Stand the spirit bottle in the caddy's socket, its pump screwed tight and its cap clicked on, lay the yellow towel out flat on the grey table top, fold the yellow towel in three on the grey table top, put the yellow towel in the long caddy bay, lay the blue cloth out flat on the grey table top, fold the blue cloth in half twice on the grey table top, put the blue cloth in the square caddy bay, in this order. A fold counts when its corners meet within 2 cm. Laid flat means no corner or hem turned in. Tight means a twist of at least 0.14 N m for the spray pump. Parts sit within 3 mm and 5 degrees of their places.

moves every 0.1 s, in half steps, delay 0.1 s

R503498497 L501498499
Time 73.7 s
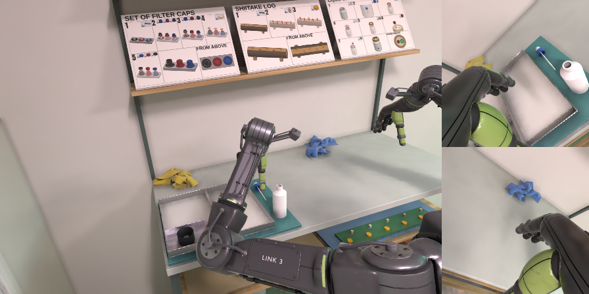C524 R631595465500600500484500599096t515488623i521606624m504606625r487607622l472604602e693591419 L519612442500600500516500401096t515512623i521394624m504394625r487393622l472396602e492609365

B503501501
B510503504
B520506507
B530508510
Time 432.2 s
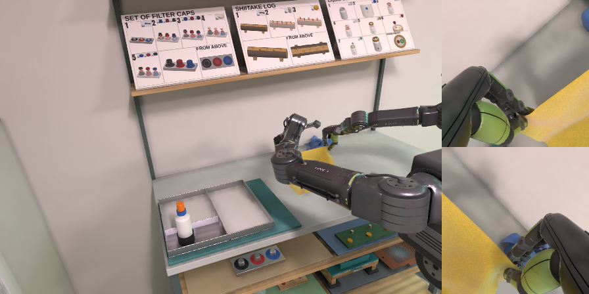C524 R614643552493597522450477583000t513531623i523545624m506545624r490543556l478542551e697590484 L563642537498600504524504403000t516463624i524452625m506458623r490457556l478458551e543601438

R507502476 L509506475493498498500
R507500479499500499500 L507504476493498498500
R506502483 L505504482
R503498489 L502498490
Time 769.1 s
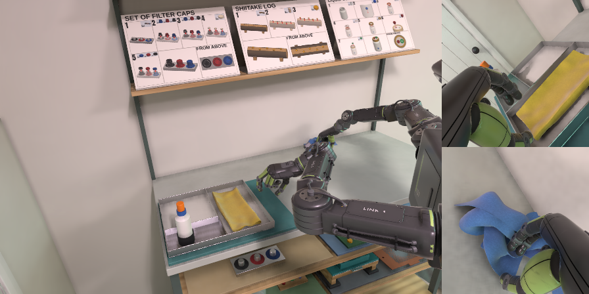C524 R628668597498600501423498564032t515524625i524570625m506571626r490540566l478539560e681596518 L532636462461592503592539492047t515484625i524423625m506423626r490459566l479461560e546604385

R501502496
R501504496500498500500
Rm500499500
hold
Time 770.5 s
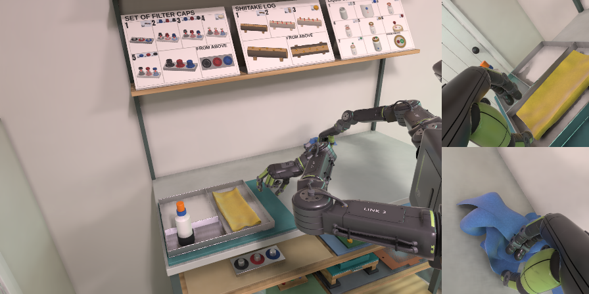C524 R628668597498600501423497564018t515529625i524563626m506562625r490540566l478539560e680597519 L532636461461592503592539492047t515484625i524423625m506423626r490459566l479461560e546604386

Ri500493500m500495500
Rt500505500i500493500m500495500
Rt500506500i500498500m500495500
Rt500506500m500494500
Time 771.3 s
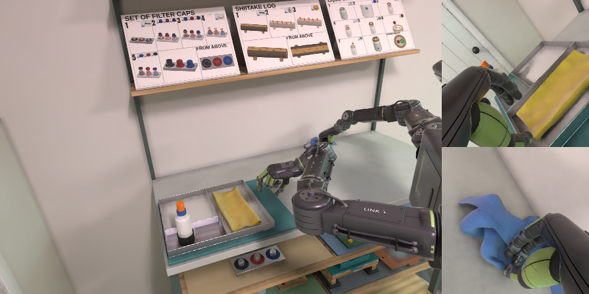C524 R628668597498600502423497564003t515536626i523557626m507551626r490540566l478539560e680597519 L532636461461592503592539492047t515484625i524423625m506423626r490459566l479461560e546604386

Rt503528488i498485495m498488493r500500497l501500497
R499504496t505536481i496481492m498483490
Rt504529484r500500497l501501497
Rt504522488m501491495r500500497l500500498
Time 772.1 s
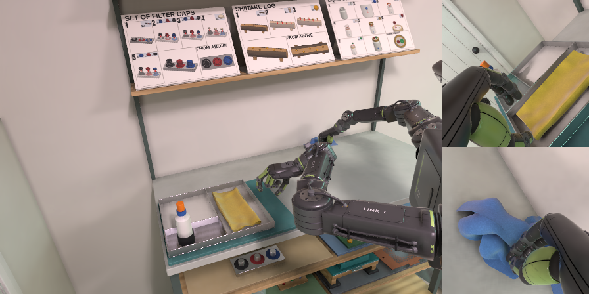C524 R628668597498600501423497564000t514551621i519553625m505541620r490540560l479540554e680597519 L532636461461592503592539492047t515484625i524423625m506423626r490459566l479461560e546604386

Rl500501498
R503504497r500501498l500501498
hold
Rr500501499l500501499
Rr499501499
R500496497500500500500r499502499
R500488497
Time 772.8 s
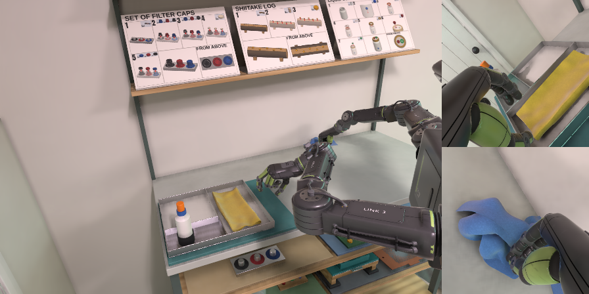C524 R628668597498600501423497564000t514551621i519553625m505541620r490542556l478542551e680597519 L532636461461592503592539492047t515484625i524423625m506423626r490459566l479461560e546604386

R501478496501502499500r500501500
R502464490503508500500t503514492i501488494m500499499r500499502l500499501
R503452483504514504500t502499500i503495498m500508503r500498506l501499502
R500448477507520507500t501476504i503513501m501526506r500498505l501498507
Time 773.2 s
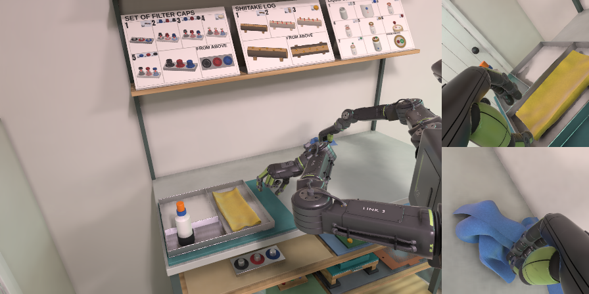C524 R628665597498600502424497566000t515551621i520553625m505541620r490543556l478542551e683594518 L532637462461592503592539492047t515484625i524423625m506423626r490459566l479461560e546604385

R496452473510522507500t500484504i502505501m501515505r500498507l500498504
R493462473508520509500t499474504i501514500m501522504r500499505
R493472476507516507500t499480501i501515500m501517501r500500504l500500502
R496482484504510504500r500500502
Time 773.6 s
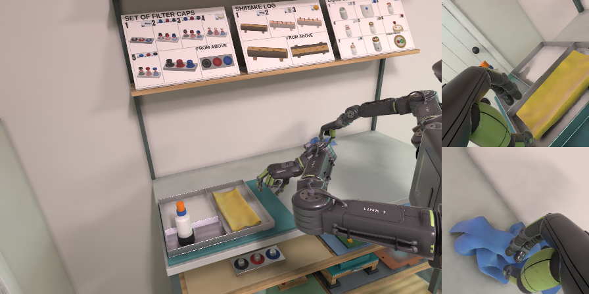C524 R627655592494599509435489575014t515533624i523562626m506561625r490540564l478539556e691586513 L532636461461592503592539492047t515484625i524423625m506423626r490459566l479461560e546604385

Ri500508500m500508500
Rl500500502
hold
R499496496m500501500
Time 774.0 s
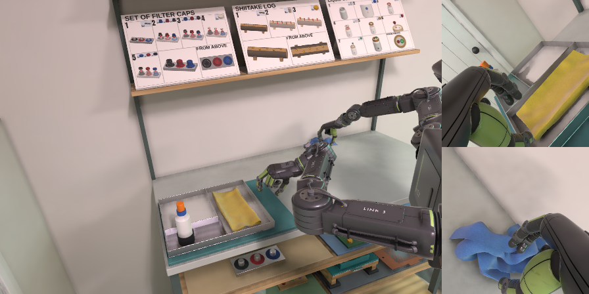C524 R626654591492599511439486578043t515518624i524576625m506576626r490540566l478540558e693584512 L532636462461592503592539492047t515484625i524423625m506423626r490459566l479461560e546604385

R486498497497506500500l501499500
R473498498496512499500i500501500m500501500
R459500501496520499500
R453500503494528497500t500499500i500501500m500501500
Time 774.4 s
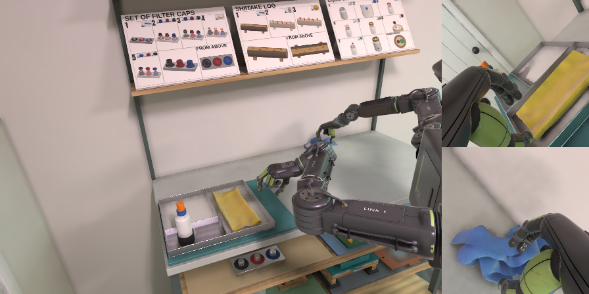C524 R624654591493599509442488581044t515517624i524576625m506577626r490540566l479539559e691585514 L532636462461592503592539492047t515484625i524423625m506423626r490459566l479461560e546604385

R450502503493532496500i500501500
R452502502493534496500t500498500i500501500m500501500
R458504502494534497500i500501500m500501500
R462506501494534497500i500501500m500501500
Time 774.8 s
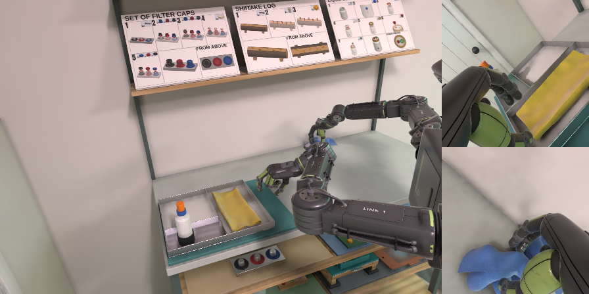C524 R613655592497600505462494592046t515516624i524577625m506578626r490540566l479539559e682593518 L532637462461592503592539492047t515484625i524423625m506423626r490459566l479461560e546604385

R469514499494528497500
R475524497497518497500
R483536497499510499500
R490546496
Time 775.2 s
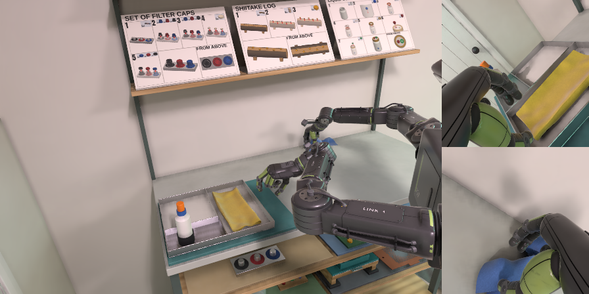C524 R606658592500600502481498598048t515515624i524578625m506578626r490540566l479539559e672602521 L532637462461592503592539492047t515484625i524423625m506423626r490459566l479461560e546604385

R499542496
R501530496
R501514496
hold
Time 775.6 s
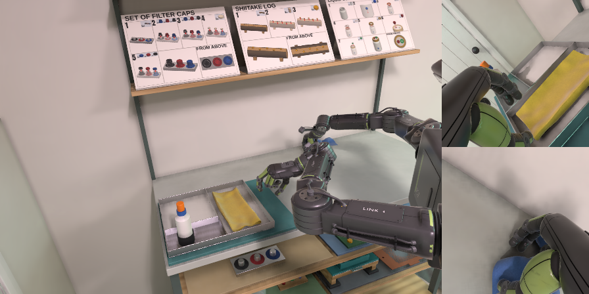C524 R605667592500600501483499599048t515515624i524578625m506578626r490540566l479539559e670605521 L532636462461592503592539492047t515484625i524423625m506423626r490459566l479461560e546604385

hold
hold
hold
R501496499
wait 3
R501498499
R501500499
R500504497
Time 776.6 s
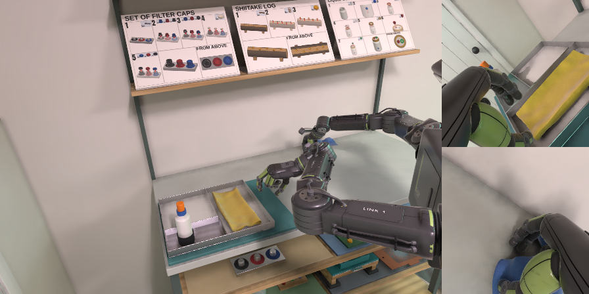C524 R605668592500600501483499598048t515515624i524578625m506578626r490540566l479539559e670605521 L532636462461592503592539492047t515484625i524423625m506423626r490459566l479461560e546604385

R501506496
hold
Rt501500500
hold
hold
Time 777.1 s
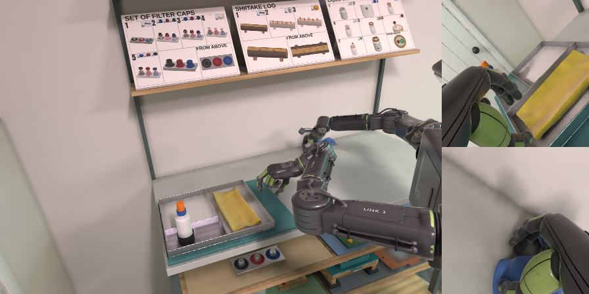C524 R605668592500600501483499599048t515515624i524578625m506578626r490540566l479539559e669606521 L532636461461592503592539492047t515484625i524423625m506423626r490459566l479461560e546604386

Rt500505500i500495500m500495500
R500504497
R500502497i500495500m500495500
Rt501505500i500495500m500494500
Ri500495500m500495500
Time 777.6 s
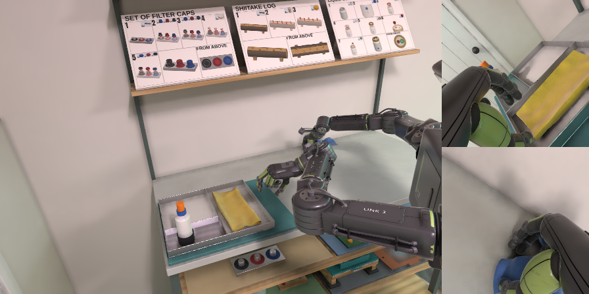C524 R605668592500600501483499599042t514517624i524573625m506574626r490540566l479539559e669606521 L532636461461592503592539492047t515484625i524423625m506423626r490459566l479461560e546604386

Rt501500500i500495500m500494500
Ri500495500m500494500
Ri500495500m500494500
Ri500495500m500494500
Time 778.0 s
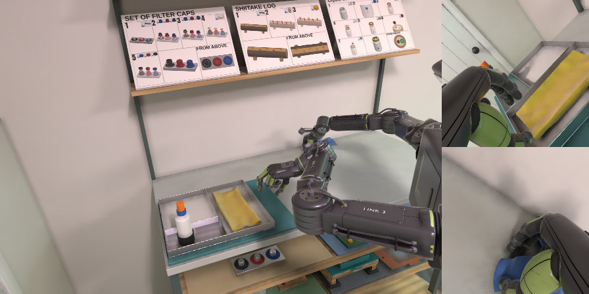C524 R605668592500600501483499599034t514518624i524567625m506566626r490540566l479539559e669606521 L532636462461592503592539492047t515484625i524423625m506423626r490459566l479461560e546604386

Ri500495500m500494500
Ri500495500m500494499
Ri500495500m500494499
Ri500495500m500495500
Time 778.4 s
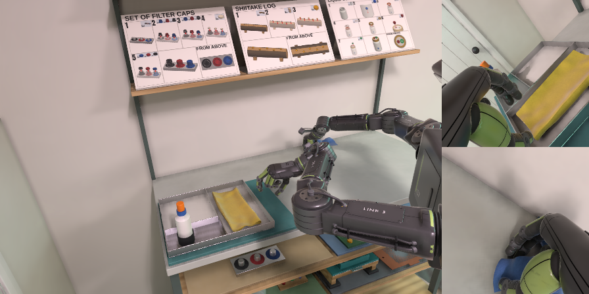C524 R605668592500600501483499599027t515517624i524561625m506559625r490540566l479539559e669606521 L532636461461592503592539492047t515484625i524423625m506423626r490459566l479461560e546604386

Ri500495500m500496500
Ri500495500m500495500
Ri500494500m500495500
Ri500494499m500495500
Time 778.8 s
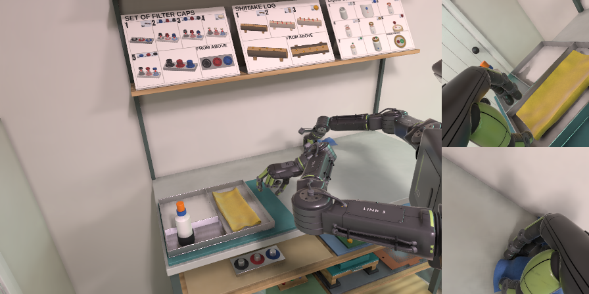C524 R605668592500600501483499599021t515518624i524555626m506553625r490540566l479539559e669606521 L532636461461592503592539492047t515484625i524423625m506423626r490459566l479461560e546604386

Ri500494499m500496500
Rt501510500i499497499m500498499
Rt502523496i497492497m499493496r500500497l500501498
Rt503536490i495486494m498487492l501500497
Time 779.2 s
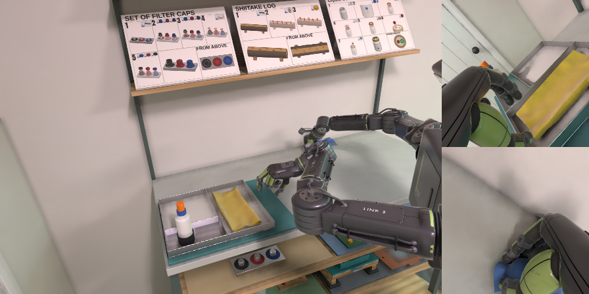C524 R605668592500600501483499599015t515518624i524549625m506547625r490540566l479539559e669606521 L532636461461592503592539492047t515484625i524423625m506423626r490459566l479461560e546604386

Rt503534487i496487493m498485491r500500497l501500497
Rm498489493r500500497l501500498
Rt503529488r500500497l500500498
R503498497t503529488i495486493r500500497l500500498
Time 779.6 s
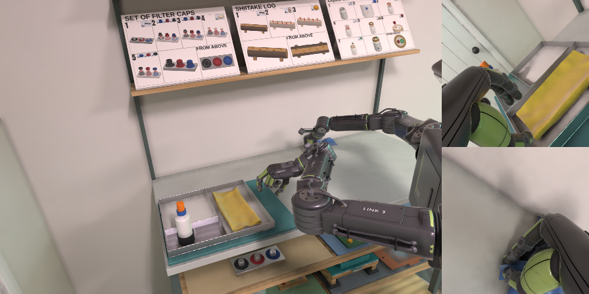C524 R605669592500600501483499598000t515532623i523545624m506542622r490540563l479539556e669606521 L532636462461592503592539492047t515484625i524423625m506423626r490459566l479461560e546604386

Rr500500497l500500498
Rt503529488m498489493r500501497l500501498
R500496497t503530488l500501498
R501490496r500501498
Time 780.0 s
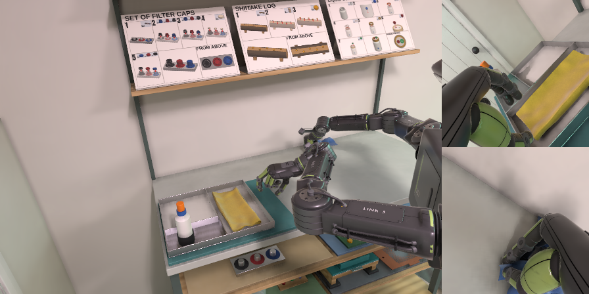C524 R605669592500600501483499598000t516532623i523545624m506542623r490540559l479539553e669606521 L532636462461592503592539492047t515484625i524423625m506423626r490459566l479461560e546604386

R501484496t503530487r500501498l500501499
R503472492l500501499
R502460487500498500500r500501499
R502454482r500502499l500501499
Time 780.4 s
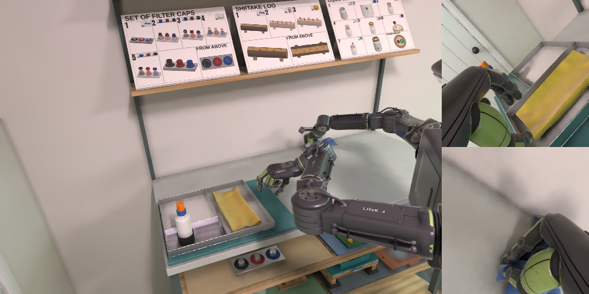C524 R605666592500600501483499598000t516533623i523545624m506543623r490541557l478541552e670604521 L532637462461592503592539492047t515484625i524423625m506423626r490459566l479461560e546604385

R502454479503498500500
R505454479507498502500
R507456476511496503500
R509458472514496503500
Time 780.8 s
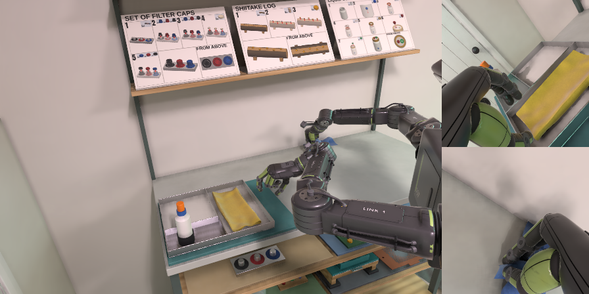C524 R605657588500600504481496598000t516533623i523545624m506543623r490543556l478542551e675600520 L532636462461592503592539492047t515484625i524423625m506423626r490459566l479461560e546604385

R508458470514496503500r499500500
R506462469513494504500
R508468468511494503500
R508474470510496502500
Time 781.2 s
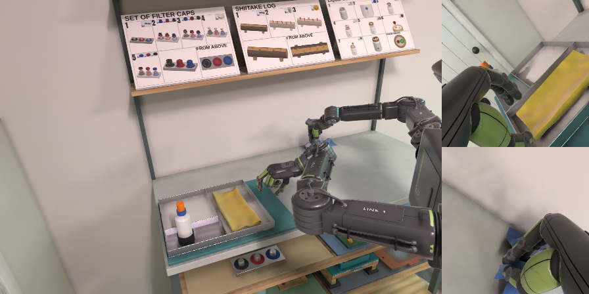C524 R606648583497599514478485596000t516533623i523545624m506543623r490543556l478542551e682593518 L532636462461592503592539492047t515484625i524423625m506423626r490459566l479461560e546604385

R507480476507496502500
R506488486504498501500
hold
hold
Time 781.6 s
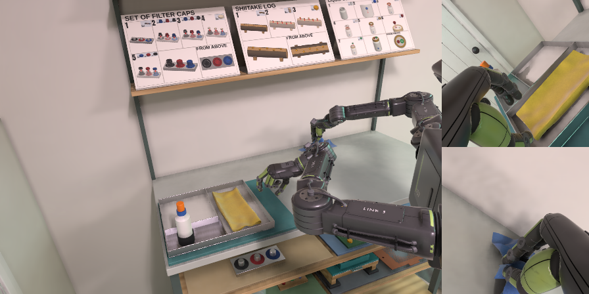C524 R608644579495598520476479595000t516533623i523545624m506543623r490543556l478542551e687588516 L532636461461592503592539492047t515484625i524423625m506423626r490459566l479461560e546604386

hold
hold
hold
R502492490503498500500 L495492483501504501500
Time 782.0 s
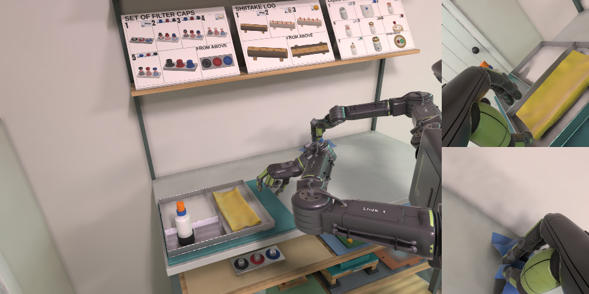C524 R608644579495598520476480595000t516533623i523545624m506543623r490543556l478542551e687588516 L532636462461592503592539492047t515484625i524423625m506423626r490459566l479461560e546604386

R505488482504496501500 L486488469504510501500
R505484473506494503500 L478484454507514502500
R506480469508492503500 L471482444507518502500
R508478465508490503500 L467480437508522503500e462490406
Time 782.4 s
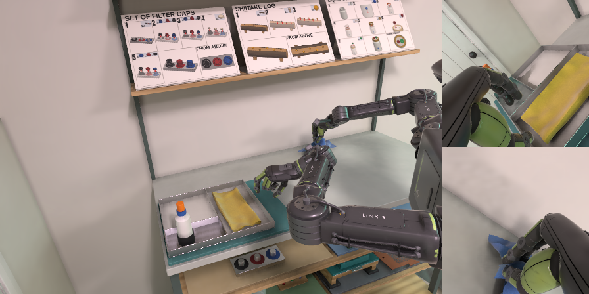C524 R608642575493597523473476593000t516533623i523545624m506543623r490543556l478542551e689586515 L528634455460591510590541486047t515484625i524423625m506423626r490459566l479461560e541603377

R508476462507490504500e524476482 L466476433508524503500
R508476462507490504500 L464476432508524503500
R506478460508490503500 L463476430510524502500e482492381
R508474462510490504500 L463472430511524503500
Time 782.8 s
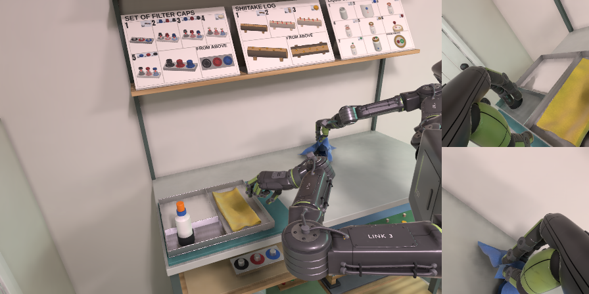C524 R609638567488595528467470589000t516533623i523545624m506543623r490543556l478542551e694580511 L520630442461589522586544473047t515484625i524423625m506423626r490459566l479461560e534602355

R508476462510490504500 L462474429510524504500
R511478462508490503500 L463478427508524503500
R511478462508490503500 L464478429510526502500e525492376
R508478462507490504500 L464476429510526502500
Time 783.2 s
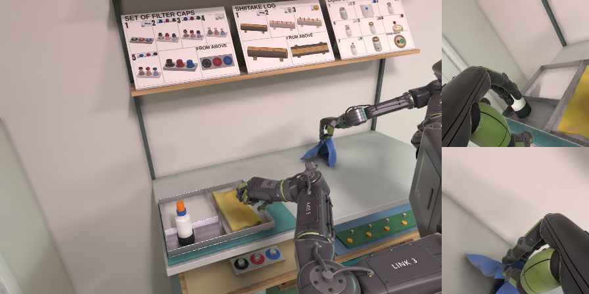C524 R611633560484593534461462584000t516533623i523545624m506543623r490543556l478542551e699575506 L512625427464587535579548461047t515484625i524423625m506423626r490459566l479461560e534601327

R508476462508488506500 L466474427511524503500
R509476463510488504500 L466476427511524503500
R509476463508490503500 L464480429508524503500
R508478465508492503500 L464478434508524503500
